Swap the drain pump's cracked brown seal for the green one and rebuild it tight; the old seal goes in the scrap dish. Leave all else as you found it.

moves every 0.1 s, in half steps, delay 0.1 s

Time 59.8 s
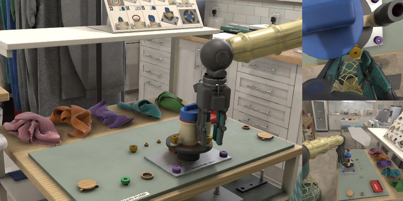C517 R547606512500600500597500524024e663527534

R514500508500396500500e521552528
R513500510500394500500e518548526
R510500513500394500500e515544523
R507500514500396500500e510540519
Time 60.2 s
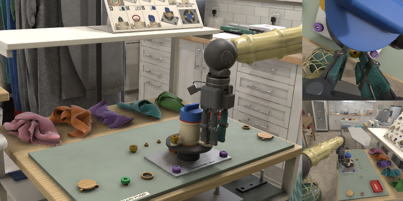C517 R549606514500600500553500585024e667537539

R503500514500398500500e506536517
R500500515500398500500e502534518
R499500514500418500500
R497500507500458500500
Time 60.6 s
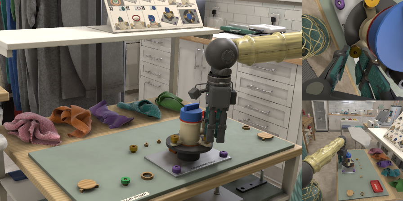C517 R550606517500600500481500598024e667543543

hold
hold
R502500494500544500515
R503500488500586500508e501476487
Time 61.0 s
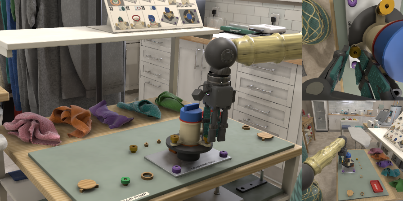C517 R550606518500600500473500596024e668543542

R499500487501602498500e497470486
R495500485500602500500e494466483
R491498484500602500500e490462481
R491498484500602500500e487458480
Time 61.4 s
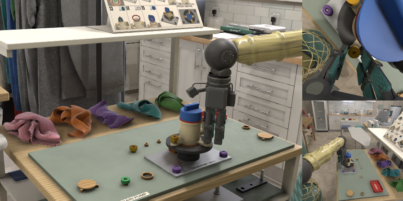C517 R549606515500600500546500589032e666536539

R488500487500604500500e485456477
R487498490500604500500e486456475
R490498494500586500500e487462478
R493498497500558500484e491474484
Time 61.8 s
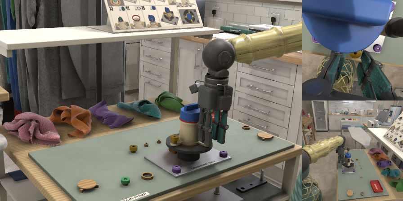C517 R547606512500600500595500533032e663526534

R500500500500500500500e502502501
R509498504500438500500e512530518
R515500506500404500500e518546526
R513500510500394500500e518548526
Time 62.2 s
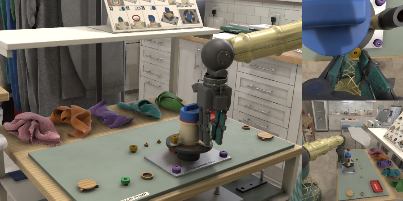C517 R548606513500600500589500546024e665531536

R511500511500394500500e516546524
R510502513500396500500e512542520
R508502514500398500500e510538519
R505502515500398500500e504534517
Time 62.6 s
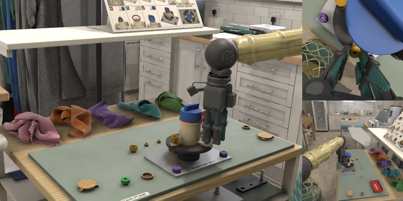C517 R550606515500600500530500595024e667540541

R501502513501412498500e500528515
R499502508501436498500
R500502500500486500514
R501502492500548500508
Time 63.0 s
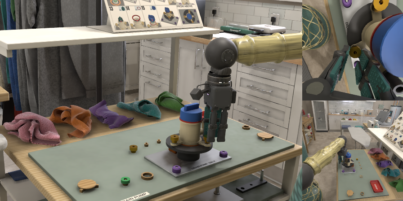C517 R550606518500600500476500597024e668543543

R501500486501588498500e496474488
R498498482501600498500e495468485
R496498483500602500500e492464482
R491498486500604500500e491458479
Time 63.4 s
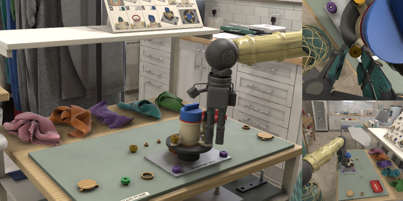C517 R550606515500600500538500593032e667537539

R488498487500606500500e485456477
R485500490500606500500e484456476
R486498492500596500500e484458476
R489498496500570500500e488468482
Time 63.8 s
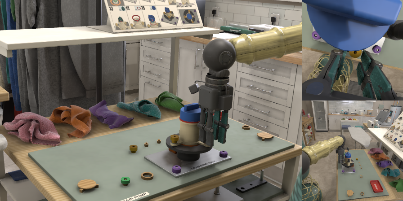C517 R547606512500600500592500539032e663527534

R496500499500526500484
R506500502500462500500
R512500507500414500500e518542524
R512498509499396502500e519552529
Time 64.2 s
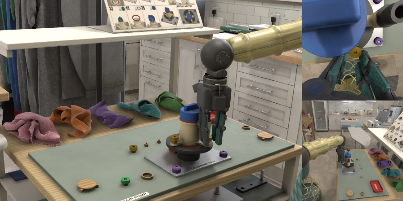C517 R547606512501600500592499539024e664530536

R509498510500394500500e516546526
R508498514500396500500e511542521
R505498515500396500500e510540519
R500498515500398500500e505536519
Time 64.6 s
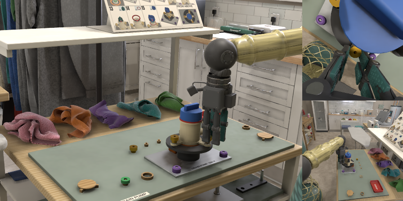C517 R550606515501600500538500593024e667539540

R499498514499404502500
R497498512499424502500
R498500506501460503514
R499500497502522501508
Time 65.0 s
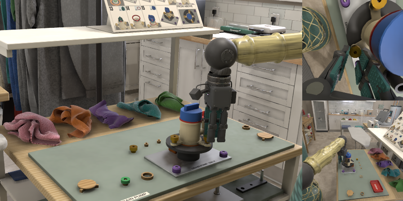C517 R550606517500600500478500597024e667543543

R498500488502576501500e499480491
R497498481500598500500e497472486
R497498481500600500500e491468484
R493498484500602500500e492462482
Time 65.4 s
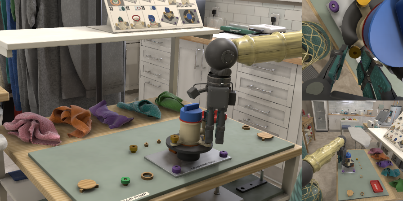C517 R550606515500600500530500595032e666538540

R490500487500604500500e488458480
R487500489500606500500e485456477
R487500490500606500500e484456474
R487498495500596500500e486458475
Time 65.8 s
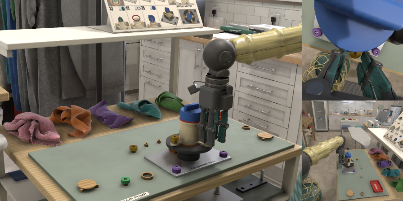C517 R547606512500600500589500546032e663528535

R492498499500558500500
hold
R500500500
hold
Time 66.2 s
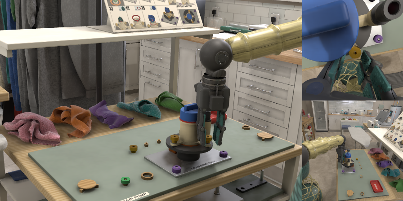C517 R546606512500600500599500512032e662525533

hold
R501500498500492500484
R506498500500456500500
R511498504500416500500e516540524
